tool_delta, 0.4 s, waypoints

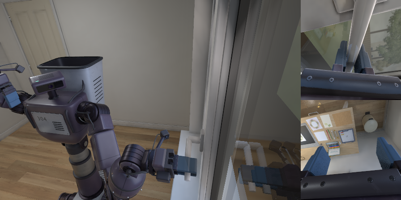R -563 265 553, 0 100 0, 97 0 -25, 94. L 86 394 327, 97 -1 -25, -11 -91 -39, 18. Camera 1781, -4 47 88, 100 7 0

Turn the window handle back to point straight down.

R500501500 L501516509502501482482
